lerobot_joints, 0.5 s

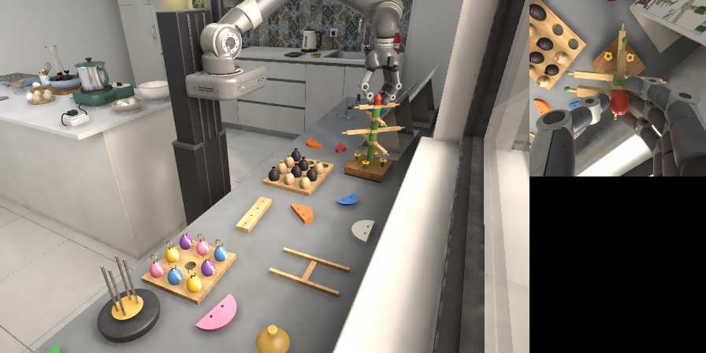R joints -68 57 -70 98 -99 -81 145, 588 211 1107, 0 0 -100, 76 66 0, 28, tips 0 -24 176, 30 19 177, 0 27 179, -30 19 176. Torso joints 921. Base. Camera 840 -1043 1451, -45 76 -48, 87 49 -3
{"j1.pos": -67.6, "j2.pos": 57.0, "j3.pos": -69.6, "j4.pos": 97.7, "j5.pos": -99.0, "j6.pos": -81.4, "j7.pos": 144.5, "grip.pos": 18, "thumb_x.pos": 0.0, "thumb_y.pos": -23.9, "thumb_z.pos": 175.5, "index_x.pos": 30.3, "index_y.pos": 18.6, "index_z.pos": 176.6, "middle_x.pos": 0.0, "middle_y.pos": 27.2, "middle_z.pos": 179.2, "ring_x.pos": -30.3, "ring_y.pos": 18.9, "ring_z.pos": 176.4, "t1.pos": 921.4, "forward.pos": 0.0, "left.pos": 0.0, "turn_left.pos": 0.0}

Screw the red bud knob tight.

{"j1.pos": -65.8, "j2.pos": 54.3, "j3.pos": -65.9, "j4.pos": 97.2, "j5.pos": -103.7, "j6.pos": -78.4, "j7.pos": 94.9, "grip.pos": 28, "thumb_x.pos": 0.0, "thumb_y.pos": -33.9, "thumb_z.pos": 175.5, "index_x.pos": 30.3, "index_y.pos": 30.6, "index_z.pos": 177.6, "middle_x.pos": 0.0, "middle_y.pos": 31.8, "middle_z.pos": 178.3, "ring_x.pos": -30.3, "ring_y.pos": 31.1, "ring_z.pos": 178.1, "t1.pos": 922.4, "forward.pos": -0.1, "left.pos": 0.0, "turn_left.pos": 0.0}
